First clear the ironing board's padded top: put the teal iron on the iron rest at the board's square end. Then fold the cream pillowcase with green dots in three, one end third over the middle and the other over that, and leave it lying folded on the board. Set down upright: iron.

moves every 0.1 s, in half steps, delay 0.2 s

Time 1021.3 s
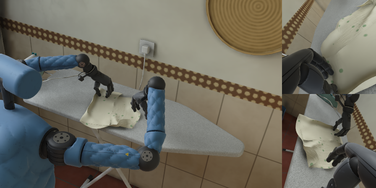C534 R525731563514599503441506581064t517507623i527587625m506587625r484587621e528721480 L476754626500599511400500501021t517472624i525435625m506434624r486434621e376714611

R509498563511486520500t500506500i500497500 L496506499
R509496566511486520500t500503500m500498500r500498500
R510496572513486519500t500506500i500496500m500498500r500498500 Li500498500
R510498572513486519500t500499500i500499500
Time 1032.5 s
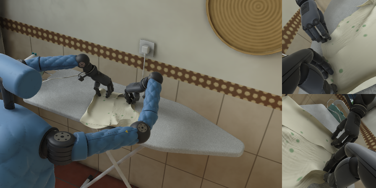C534 R513752611499598518411491544000t516540622i524554624m506556624r487550621e521729524 L476754626500599511400500502022t517472624i525434625m506434624r486434621e376714611

R493452505
R493452505r500499500 Li500500499
R492456506i499483493
R493464505t505522490m500497499
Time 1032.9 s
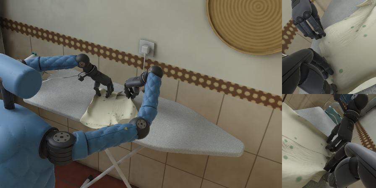C534 R512743612499598518411491544000t515542622i524555625m506552623r487549621e520725527 L476754625500599511400500502022t517472624i525434625m506434624r486434621e376714611

R493472502 Li500501500
R497482500i498482492r500499500
Rt505522490i498481492m500496499
hold
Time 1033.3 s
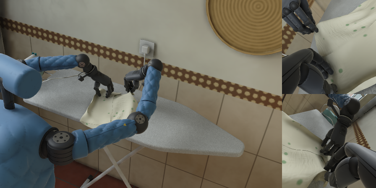C534 R511736613499598518411491544000t515543621i524555625m506549622r487548621e518721530 L476754625500599511400500502022t517472624i525433624m506434624r486434621e376714611

R497496497
Rt505523489i498480492 Li500502500
Rm500496498
hold
Ri498480491m500495498
